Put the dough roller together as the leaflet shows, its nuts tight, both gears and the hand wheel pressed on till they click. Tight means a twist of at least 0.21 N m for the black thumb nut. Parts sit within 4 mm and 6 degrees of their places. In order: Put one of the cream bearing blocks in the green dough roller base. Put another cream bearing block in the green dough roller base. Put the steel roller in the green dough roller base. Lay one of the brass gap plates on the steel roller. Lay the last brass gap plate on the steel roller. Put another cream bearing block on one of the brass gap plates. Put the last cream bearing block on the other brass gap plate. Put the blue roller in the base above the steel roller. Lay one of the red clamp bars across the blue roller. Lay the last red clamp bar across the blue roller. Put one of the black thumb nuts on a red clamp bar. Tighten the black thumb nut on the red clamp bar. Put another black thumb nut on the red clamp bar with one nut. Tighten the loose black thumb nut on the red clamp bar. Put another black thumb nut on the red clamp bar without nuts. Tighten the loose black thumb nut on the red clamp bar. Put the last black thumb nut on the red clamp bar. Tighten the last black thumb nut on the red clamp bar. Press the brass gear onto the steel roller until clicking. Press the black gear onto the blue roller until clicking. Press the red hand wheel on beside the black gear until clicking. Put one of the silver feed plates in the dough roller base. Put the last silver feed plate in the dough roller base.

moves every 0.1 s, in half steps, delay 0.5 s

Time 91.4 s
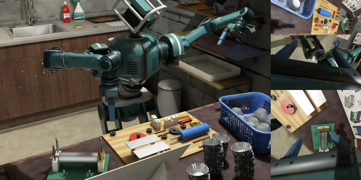C525 R478655531499600499518499402089e415611569 L617628656450579465427439468110e610616733

R581546586502446500500
R581544586502446498500e582500483
R583544587502444498500e591500488
R583546585500444500500
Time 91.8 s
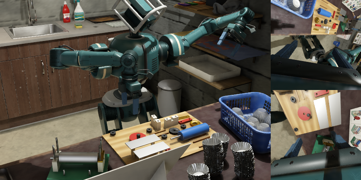C525 R496660550499600499552500415089e424609566 L617628655450579465427439468110e610616733

R581546586500446500500
R581544586502446498500
R581544586502448498500
R583544585500450500500e613520524
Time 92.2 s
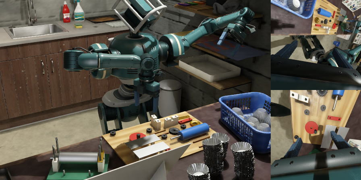C525 R516670571500600500584500446089e445609561 L617628655450579465427439467110e610616733

R583544585500450500500e613520534
R581544586500454498500
R581544586500456498500
R575540579500462498500
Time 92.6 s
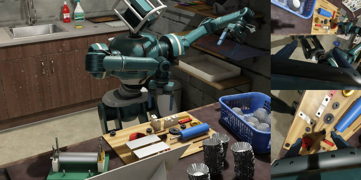C525 R533680590500600500599500485089e468613562 L617628655450579465427439467110e610616733

R565534569500470500500
R544524546502480500500
R520512518
R504502501500498498500
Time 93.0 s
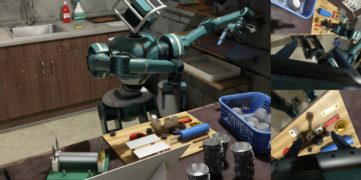C525 R549688606500600500599500517089e487617568 L617628655450579465427439467110e610616733

hold
hold
hold
R500500498
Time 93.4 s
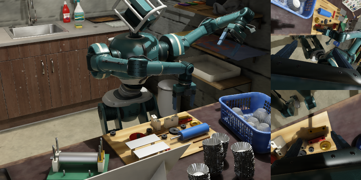C525 R562695621499600500592501539089e503624578 L617628656450579465427439468110e610616733

R499500496
hold
hold
hold
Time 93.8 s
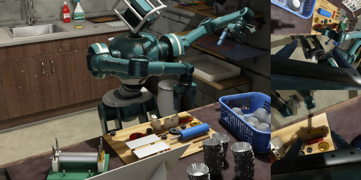C525 R563696621500600500592500540089e504624579 L617628655450579465427439468110e610616733

R500526500
R500550500
R500558502
R500554500
R500542500
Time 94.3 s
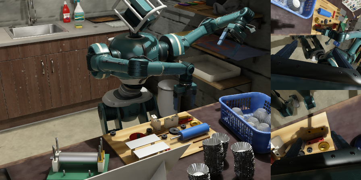C525 R563696621500600500592500540089e503624578 L617628655450579465427439468110e610616733

R500528500
R500514500
hold
hold
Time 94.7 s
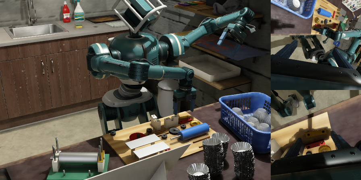C525 R563705621500600500592500540089e505630579 L617628655450579465427439468110e610616733

R500502500500500500460
R500502500500500500460
R500502500500500500460
R500502498500500500460
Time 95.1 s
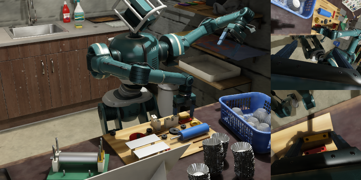C525 R563710621500600500592500540089e505632579 L617628655450579465427439468110e610616733

R500500498500500500490
R500488498500500500490
R500470500500500500490
R500450500
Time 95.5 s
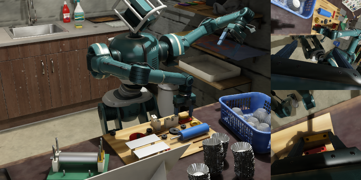C525 R563710621500600501592500540076e505632579 L617628655450579465427439468110e610616733

R500440500
R500440500
R500450502
R500472500
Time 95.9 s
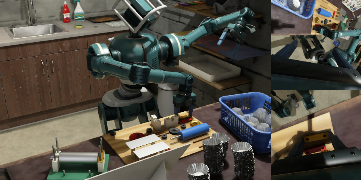C525 R563707621500600501592500540075e505630579 L617628655450579465427439468110e610616733

R500492500
hold
hold
hold
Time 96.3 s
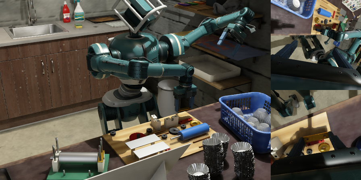C525 R563696621500600500592500540075e503625578 L617628655450579465428439468110e610616733

hold
R500500502
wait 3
R471496479500510500500
R440490457500518500500
R416486437500526500500e418470445
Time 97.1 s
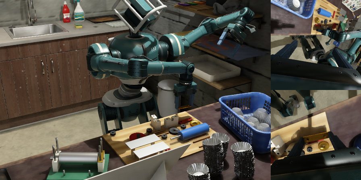C525 R563694621500600500592500540075e503624578 L617628655450579465427439468110e610616733

R404484430500532500500
R398482427500538502500
R397482425500540502500
R397484425500540502500
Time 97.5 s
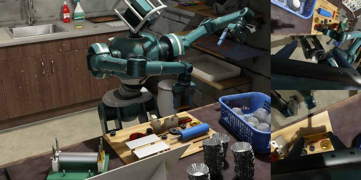C525 R559694618500600500593500536075e501623577 L618628656450579465428439468110e610616733

R397484425500542502500
R395484425500544502500
R395482425500546502500e365490501
R397482425500546502500e366494513
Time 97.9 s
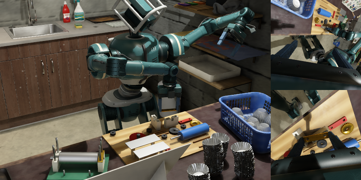C525 R538690603501600500599499512075e480617565 L617628655450579465428439468110e610616733

R397482425500546502500e366504523
R395484425500546502500e372512534
R397484425498548502500
R397484425498548502500
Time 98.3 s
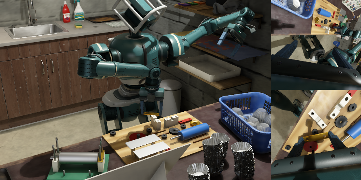C525 R516687587501600500598499480075e452616559 L617628655450579465428439468110e610616733

R397482425500548500500
R395482425500548500500
R395484423500546502500
R397484423500544502500e446520546
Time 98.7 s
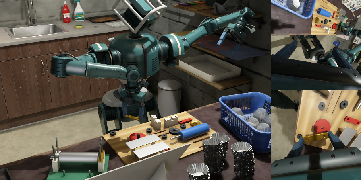C525 R492683570501600500583500444075e417617566 L617628655450579465427439468110e610616733

R397482423500544502500e455516542
R395482423498544502500e464518536
R395484425500542502500e473518528
R395484423500540502500e485508517
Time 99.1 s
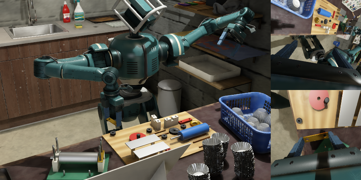C525 R470679554501600500559500419075e398624577 L617628655450579465428439468110e610616733

R395486423500538502500
R399490426498534502500
R407496433498530502500
R428508447498520502500
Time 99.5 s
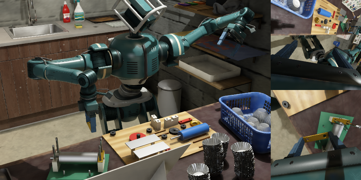C525 R451676540500600500534500406075e392627583 L617628655450579465427439468110e610616733

R452516465500512500500
R478512482
R493504493
hold
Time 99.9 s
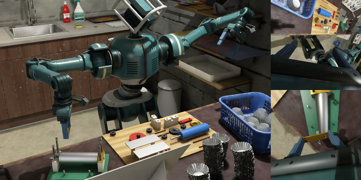C525 R429674524500600501508501400075e389629586 L617628655450579465427439468110e610616733

hold
R500506498498500502500
R501512496
R501512496
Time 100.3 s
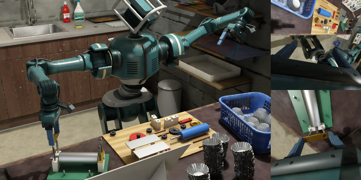C525 R421676518500600501500501400075e390629585 L617628655450579465427439468110e610616733

R500510498
R500510500
R500510500
R500506500
hold
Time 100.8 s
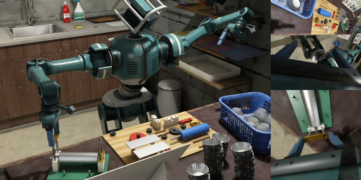C525 R421677518499600500500500400075e390629585 L617628655450579465427439468110e610616733

hold
R500528502
R500554502
R500566500
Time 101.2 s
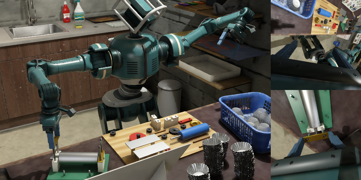C525 R421680517499600500500500400075e390629585 L617628655450579465427439468110e610616733

R500560498
R500548500
R500532502
R500516500
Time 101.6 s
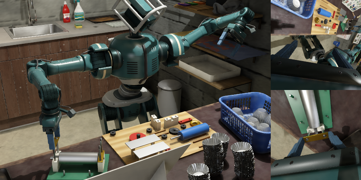C525 R421684518499600500500500400075e390631585 L617628656450579465428439468110e610616733

hold
hold
hold
R500502500500500500514
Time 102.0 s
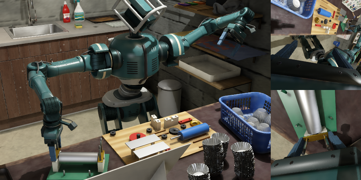C525 R421696517499600500500500400075e390632585 L617628655450579465427439468110e610616733

hold
hold
hold
R500486500
R500460500
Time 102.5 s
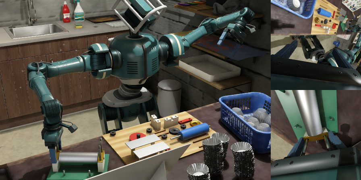C525 R421697518499600500500500400075e390633585 L617628656450579465427439468110e610616733

R500440500
R500436500
R502426502e502478502
R507410505e505478495
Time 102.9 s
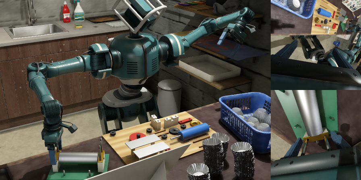C525 R421697518499600500500500400089e390633585 L617628655450579465427439468110e610616733

R517394513e507476494
R529390525502500500500
R551400539502496500500
R573426557502494500500
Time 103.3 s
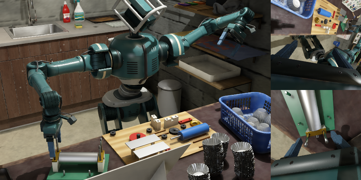C525 R421686518499600500500500400089e390631585 L617628655450579465427439468110e610616733

R590458570500492500500
R597492576500490500500
R601516577500490500500
R601534576502490500500e514490487
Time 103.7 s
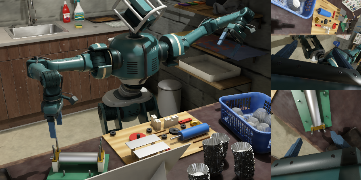C525 R424665520500600500500500400089e391626585 L617628655450579465427439468110e610616733

R599542576502490500500e517484484
R597544574502488498500e526480478
R599546576502488498500
R597548576502488500500
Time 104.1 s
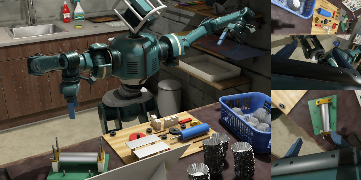C525 R442654534499600499506500400089e392623584 L617628655450579465427439468110e610616733

R597548574502488498500
R599548574502488498500
R599546576502488498500e591470453
R599546576502490498500
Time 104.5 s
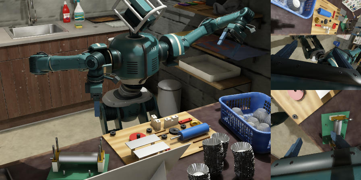C525 R463662550499600499514499401089e396620580 L617628655450579465427439467110e610616733

R599546576500490498500
R597546576502490498500
R597546576502490498500
R599546576502490498500e640500484
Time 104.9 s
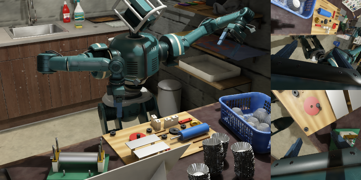C525 R483671566499600499523500403089e409616571 L617628655450579465427439468110e610616733

R592544571502490498500
R578538562502492498500
R554526544
R527512521
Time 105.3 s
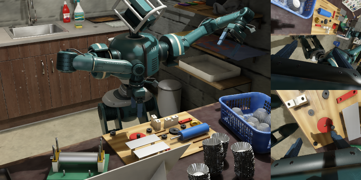C525 R503681582499600499530499405089e433611562 L617628655450579465427439467110e610616733

R507504505
hold
hold
R500528498
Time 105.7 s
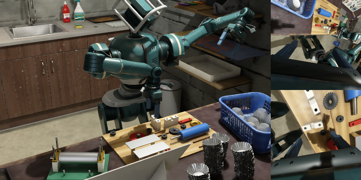C525 R523690598500600499537500407089e464613561 L617628655450579465427439467110e610616733

R500554498
R498554500
R500536500
R500518500
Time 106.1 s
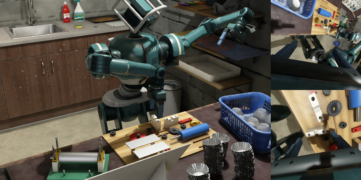C525 R525691599500600500537500407089e465613561 L617628655450579465427439468110e610616733

hold
hold
hold
R500498500500500500460
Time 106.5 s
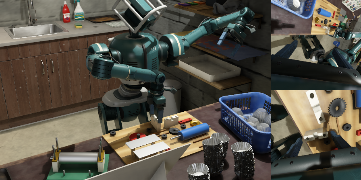C525 R525699599500600500537500407089e467618560 L617628655450579465427439467110e610616733

R500500500500500500460
R500500500500500500460
R500500500500500500460
R500500500500500500490
R500500500500500500490
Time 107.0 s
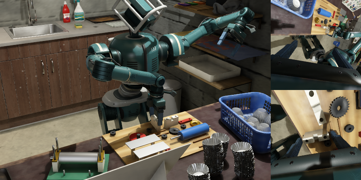C525 R525701599501600500537500407089e467619560 L617628655450579465427439468110e610616733

R500492500500500500490
R500476500
R500458500e493470507
R500444500
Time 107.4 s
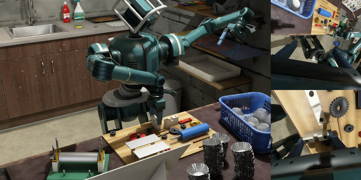C525 R525701599501600500537500407075e467619560 L617628655450579465427439468110e610616733

R500440500
R500446500
R500462500
R500482500
R500496500
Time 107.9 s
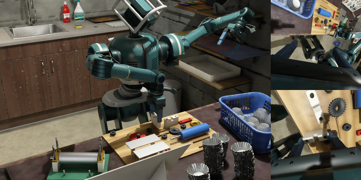C525 R525695599501600500537500407075e465614561 L617628655450579465427439468110e610616733

hold
hold
R480492473500502500500
R460484445500506500500
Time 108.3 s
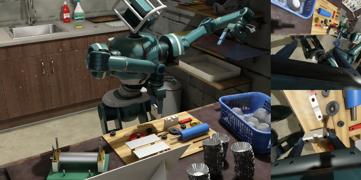C525 R525686599501600500537500407075e463610561 L617628655450579465427439468110e610616733

R441478422500510500500
R433476410500510502500
R430474406500512502500e393504507
R430472406500514500500e401504516
R429470402498514500500e408510519
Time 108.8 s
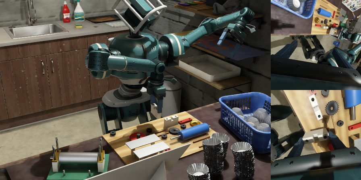C525 R524685597500600500537500407075e461610561 L618628656450579465428439468110e610616733

R430472404498514500500e423510522
R432472404500516500500e433510522
R432474404500516500500e443510522
R429474402498514502500
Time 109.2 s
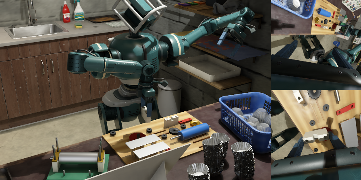C525 R510680579500600500529500404075e439611561 L617628655450579465428439468110e610616733

R430474404498514502500
R432474404500514500500
R432476404500512500500
R432480408498512500500
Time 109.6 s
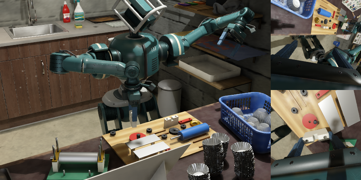C525 R495674558501600500518500402075e421614565 L617628655450579465428439468110e610616733

R440486416498510500500
R454500436498506502500e504496499
R471512457e505500497
R487510478e504502497
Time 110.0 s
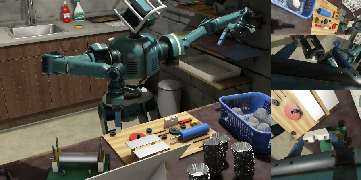C525 R480668537500600501508501400075e412616569 L617628655450579465427439468110e610616733

R496506493
hold
hold
R502504502500502498500
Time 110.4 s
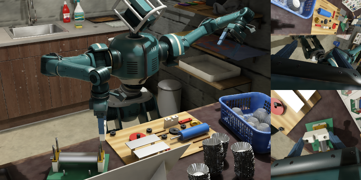C525 R466666519500600501501501400075e412617569 L617628655450579465427439468110e610616733

R502510500
R500512500
R500512500
R500512500
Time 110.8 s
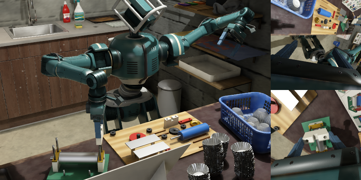C525 R465667517500600500501500400075e412617569 L617628655450579465427439468110e610616733

R500510500
R500506500
hold
hold
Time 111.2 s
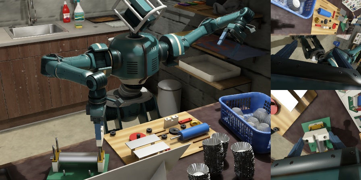C525 R466669517500600500500500400075e411618569 L617628655450579465427439468110e610616733

hold
R500524500
R500550500
R500562500
